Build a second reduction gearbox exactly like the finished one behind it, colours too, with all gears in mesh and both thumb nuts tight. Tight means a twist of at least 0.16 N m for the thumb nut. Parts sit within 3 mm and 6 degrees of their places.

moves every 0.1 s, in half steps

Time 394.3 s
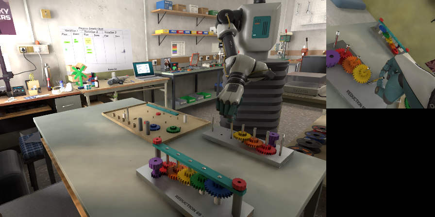C518 R558571413494600497444494418000t517535606i519553607m507545565r490542558l478541553e596542510

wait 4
R503498501
hold
hold
R503498501
hold
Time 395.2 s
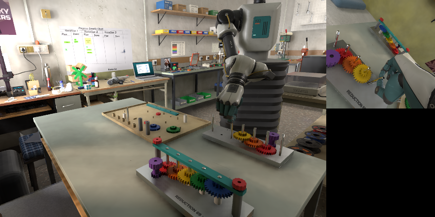C518 R558572413494600497444494418000t517535606i519553607m507545565r490542558l478541553e595542510

R503500501
R503500501
R501502502
R502500504
R503500503
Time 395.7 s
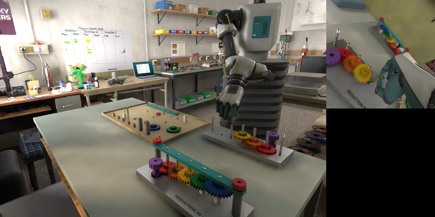C518 R558573413494600497444494418000t517535606i519553607m507545565r490542558l478541553e595542511

R504500500
R504502500
R503502501
R503502503
R503504501
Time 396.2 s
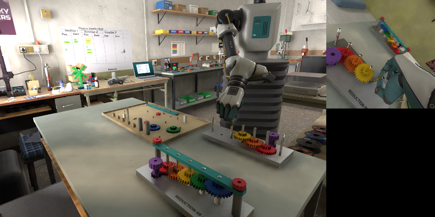C518 R559574413494600497444494418000t517535606i519553607m507545565r490542558l478541553e596542511

R503504501
R503502501501500502500
hold
R503500501
hold
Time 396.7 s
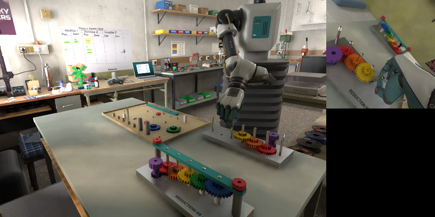C518 R559575413493600497444494418000t517535606i519553607m507545565r490542558l478541553e596542511

R503496501
hold
R501496502
hold
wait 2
Rt500504499
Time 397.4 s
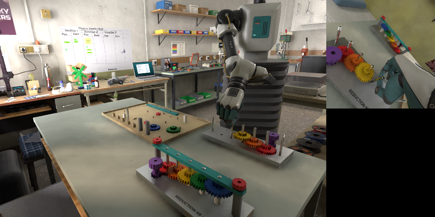C518 R559575413493600497444494418000t517535606i519553607m507545565r490542558l478541553e596542511

Rt500502499i500498499
Rt500499500i500501500
Rt500497500i500502500
Rt500495501i499504500
Rt499489501i498514500m500500502r500500502l500500502
Rt500493501m500501504r500498504
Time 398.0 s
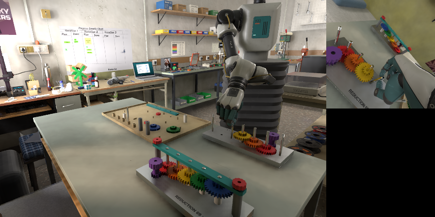C518 R559575413493600497444494418008t517529607i518559608m507545565r490542558l478541553e596542511

Rt500497499i499509500m500499507r500500504l501498503
Rm500499507r500501503l501498503
R503494501r500500502l501499503
R503490501r500500502l500500502
R503482501m500500501l500500502
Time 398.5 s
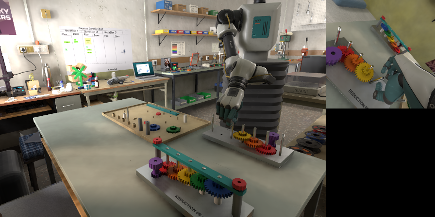C518 R559575413493600497444494418015t517526606i517568608m507544573r490542563l479539558e596542511

R503474501r500500502l500500502
R503468501r500499501
R501468502
R501472502r500499501
R503480501
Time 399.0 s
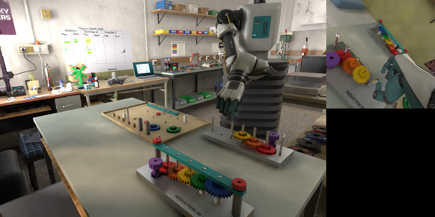C518 R559568413493600497444494418015t517526606i517568608m507544574r490541565l479539559e596541510

R503488501
R503492501
hold
hold
hold
R498494505
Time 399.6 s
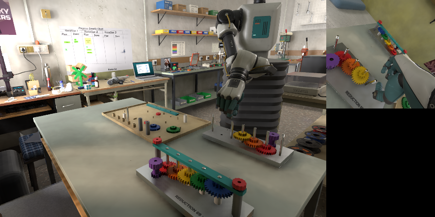C518 R559567413493600497444494418015t517526606i517568608m507544574r490541566l479539559e596541509

R493488509
R481480517
R471474523
R454474534500502500500
R442480543499504498500
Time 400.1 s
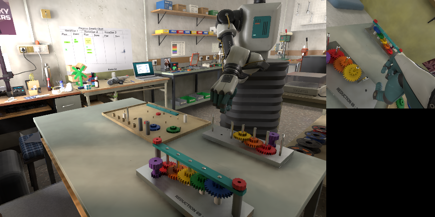C518 R552563418493600497443494418015t517526606i517568608m507544574r490541566l479539559e592542511

R432488550501506497500
R428490551502508499500
R425494555502508499500
R422494558499508498500
R422498558501508497500
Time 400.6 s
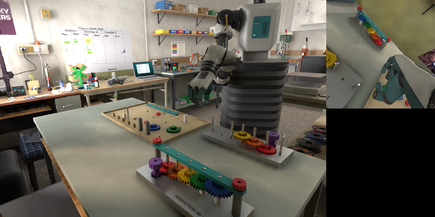C518 R533562431495600498438495422015t517526606i517568608m507544574r490541566l479539559e574546521

R423498555502508499500
R427500554502506499500
R427500554500506500500
R425502555499508498500
R425502555501508497500
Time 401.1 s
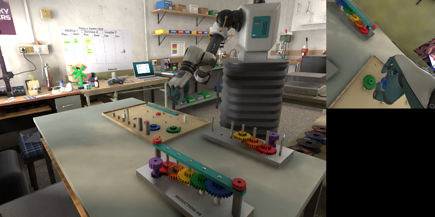C518 R514563445496600498433496426015t517526606i517568608m507544574r490541566l479539559e553544536

R423502555501508497500
R423502554500508500500
R423502554500508500500
R421500556502508499500
R422496558501506497500
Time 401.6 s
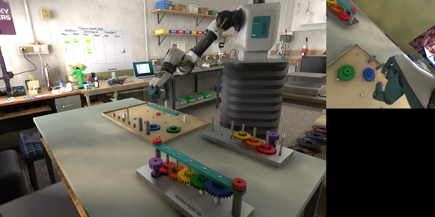C518 R493564459497600500428498430015t517526606i517568608m507544574r490541566l479539559e531532554

R423496560499506498500
R421496556499508498500
R425498550499508498500
R421502545502508499500
R422508543502508499500
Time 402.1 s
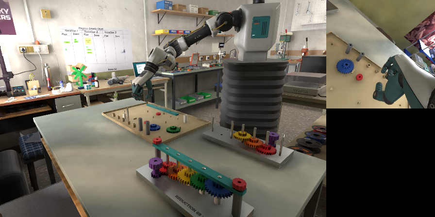C518 R473564473499600500424499435015t517526606i517568608m507544574r490541566l479539559e515507567

R422514541500508500500
R418518542500508500500
R422528536
R432536530500502500500
R455542521
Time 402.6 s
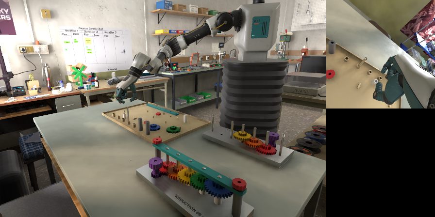C518 R453571482500600500421500439015t517526606i517568608m507544574r490541566l479539559e514507566

R473540513
R491528504
R498518501
hold
hold
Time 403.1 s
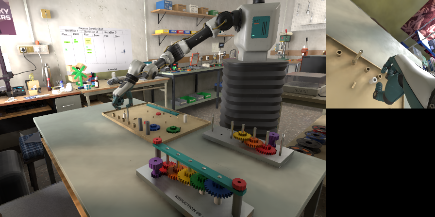C518 R448578484500600500421500439015t517526606i517568608m507544574r490541566l479539559e518515562

hold
R503500501
R503506501
R502510499
R502514499
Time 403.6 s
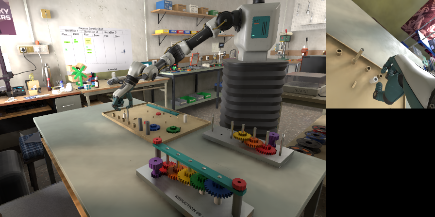C518 R448580484500600500421500439015t517526606i517568608m507544574r490541566l479539559e519516561

R502520499
R504526500
R504522498
R506520500
R504512500
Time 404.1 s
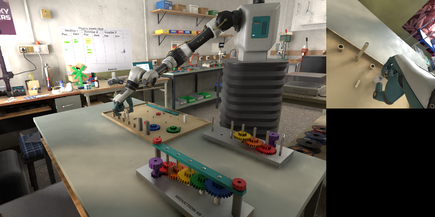C518 R449587484500600500421500439015t517526606i517568608m507544574r490541566l479539559e522521557

R504508500
hold
hold
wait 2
Rt501504500i501495500
hold
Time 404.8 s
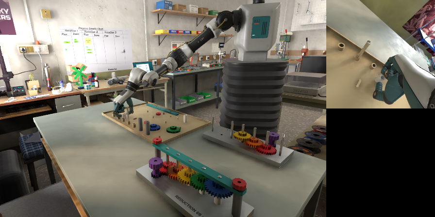C518 R449588484500600500421500439012t517528606i518566608m507544574r490541566l479539559e523522556

Ri500495500
Rt500502500i500495500
Rt500502500i500495500
Rt500502500i501495500
Rt500503500i501495500
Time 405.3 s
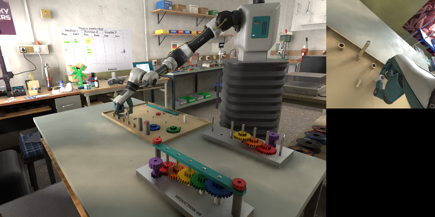C518 R448588484500600500421500439005t518531606i518559608m507544574r490541566l479539559e523522556

R503496501t500500499i500499499
Rt500502499i500497498m500500498r500500498l500500498
Rt500503498m500500497r500500497
Rt500504499i501496498m500500497l501500497
Rt500504499i501495498m500500497r500500497
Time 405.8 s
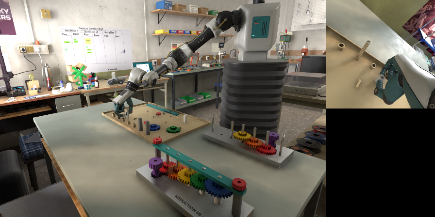C518 R448588484500600500421500439004t518533606i518559608m507544571r490541563l479539557e523522556

Rt500503499m500500497r500500497l501501497
R503496501m500500497
Rm500500497r500500497l500500498
Rm500500497l500500498
Rm500500497r500501497
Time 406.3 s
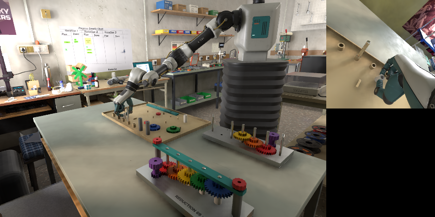C518 R448588484500600500421500439004t518533606i518559608m507544566r491540559l479540553e523522556

hold
Rm500501498l500501499
hold
Rr499501499
hold
R503494501
R503490501
R504480500
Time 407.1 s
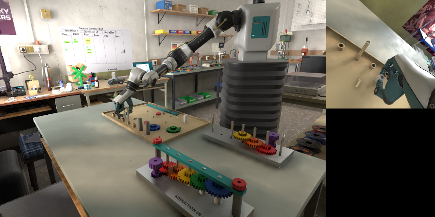C518 R448587484500600500421500439004t518533606i518559608m507545564r490542557l479541552e522521557

R504468498
R506454498
R507442497
R519436494
R537438489
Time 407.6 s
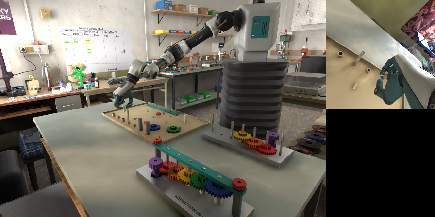C518 R450576483499600500421500439004t518533606i518559608m507545564r490542557l479541552e517513562

R554444484
R565450480
R568458476
R572464470501498497500
R573470468
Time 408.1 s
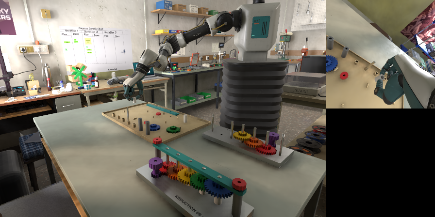C518 R465565477500600500421500439004t518533606i518559608m507545564r490542557l479541552e513502568

R572472466500498500500
R572478464500498500500
R568488461
R569494457500498500500
R566498455500498500500
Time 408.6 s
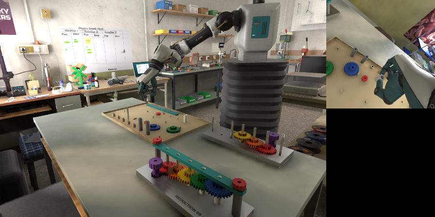C518 R482561468500600500422500438004t518533606i518559608m507545564r490542557l479541552e520517562

R569498452
R571500451500498500500
R575498452
R573498452500498500500
R572498453500498500500
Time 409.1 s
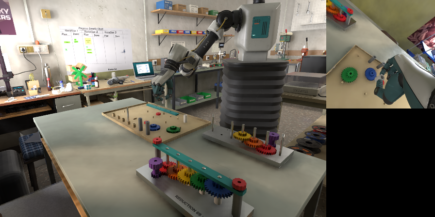C518 R500561455500600500423500437004t518533606i518559608m507545564r490542557l479541552e539537546

R565498454
R566496455501498502500
R569496457
R573494457500498500500
R574492459
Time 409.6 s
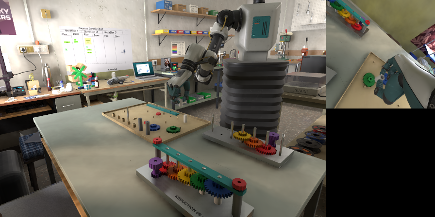C518 R518561443500600500424500435004t518533606i518559608m507545564r490542557l479541552e559545529

R571490458500498500500
R572494455
R572496455500498500500
R572498455
R570498454
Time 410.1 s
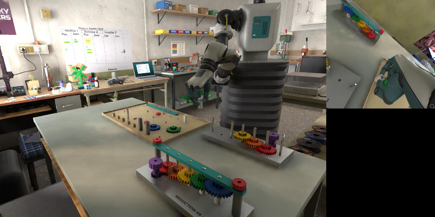C518 R535560432500600500425500434004t518533606i518559608m507545564r490542557l479541552e578545517

R572500453500498500500
R573498452
R571498451
R566498455
R555498465
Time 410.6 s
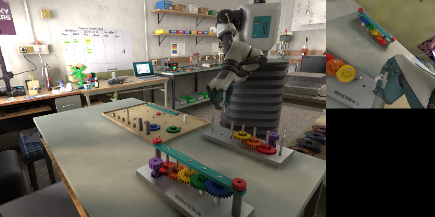C518 R553561419500600501425501434004t518533606i518559608m507545564r490542557l479541552e593540507

R544504475
R529516486
R517520493
R508518499
R503510501
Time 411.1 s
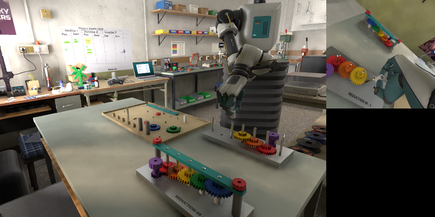C518 R559565415500600501425500434004t518533606i518559608m507545564r490542557l479541552e597538506

hold
hold
hold
R503496501498500501500
R502496499
R503500497497500503500
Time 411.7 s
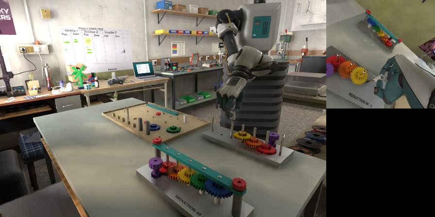C518 R559566415500600500425500434004t518533606i518559608m507545564r490542557l479541552e597538506

R500502496498500505500
R503502497497500503500
R504496498497500503500
R504496500
hold
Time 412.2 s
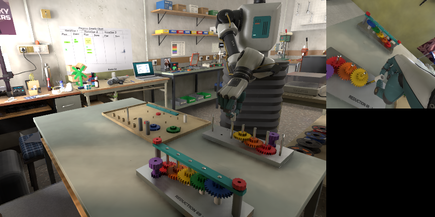C518 R559566413497600498425496434004t518533606i518559608m507545564r490542557l479541552e598538506

hold
R501498502
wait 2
R501500502
hold
R502502504
hold
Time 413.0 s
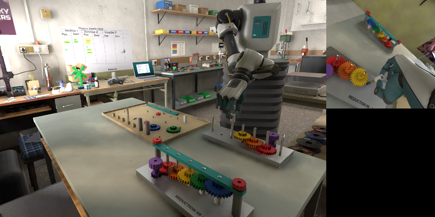C518 R559568414497600498425496434004t518533606i518559608m507545564r490542557l479541552e598539507

R503502501
R502502499
R503504501
R503506501
R503508503
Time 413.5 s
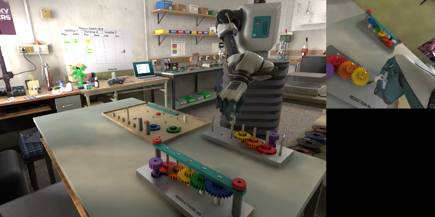C518 R559570414497600498425496434004t518533606i518559608m507545564r490542557l479541552e598539507

R503510503
R503510503
R503510501
R501508502
R501508502
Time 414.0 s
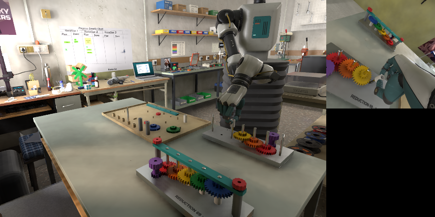C518 R559573414497600498425496434004t518533606i518559608m507545564r490542557l479541552e598540508

R503508501
R503508501
R503508501
R501508502
R501508502
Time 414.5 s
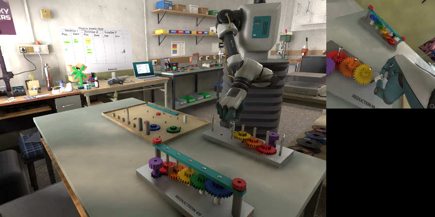C518 R559576414497600498425496434004t518533606i518559608m507545564r490542557l479541552e597540508

R501508502
R503508501
R503508501
R503508501
R501510502
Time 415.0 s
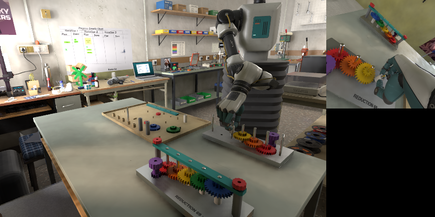C518 R559579414497600498425496434004t518533606i518559608m507545564r490542557l479541552e597540509

R501510502
R503510501
R503508501
R503506501
hold
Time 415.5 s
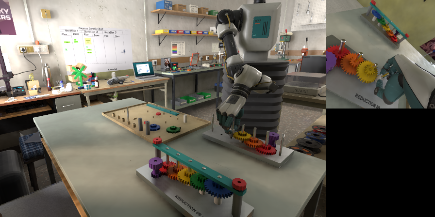C518 R559582414497600498425496434004t518533606i518559608m507545564r490542557l479541552e597541509

R501500502
R502500504
R502502504
R503502501
R502502499
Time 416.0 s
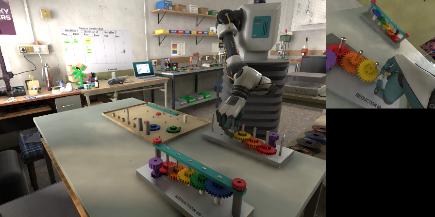C518 R559583414497600498425496434004t518533606i518559608m507545564r490542557l479541552e597541509

hold
hold
hold
Rt500501500i500497499
Rt500500499i500499500
Rt500498500i500502500
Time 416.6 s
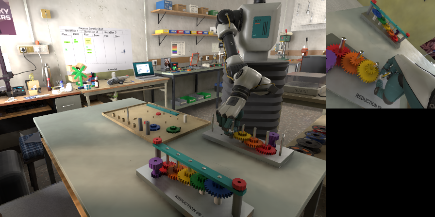C518 R559583414497600498425496434004t518533606i518559609m507545564r490542557l479541552e597541509

Rt500495501i500504499
Rt499489500i499512499m500499503r500500502l500500502
Rt499489499i499513499m500499505r500500504l501498503
Rt499493500i499509500m500500506r500499503l500499505
Rm500500506r500497504
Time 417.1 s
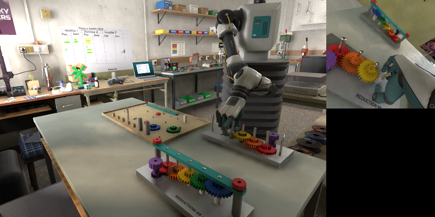C518 R559583414497600498425496434023t517521606i517573607m507544568r490542560l479539555e597541509

Rm500500505r500498504l500500503
Rm499499504
R502494504r500500502l500500502
R502488504r500500502
R502476504
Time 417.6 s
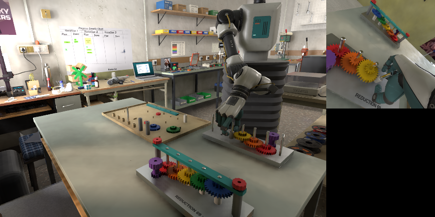C518 R559583414497600498425496434023t517520607i517573608m506543574r490539565l478539559e597541509

R501464502r500501501l501500501
R501456502
R502450499
R504450498
R506454500
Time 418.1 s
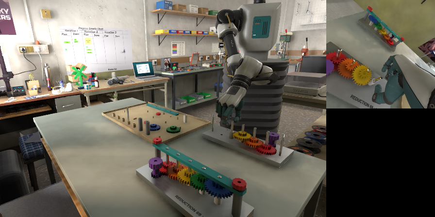C518 R559572414497600498425496434023t517520607i517573608m506543574r490540566l479539560e597540508

R504460500
R503470501
R500482500
hold
hold
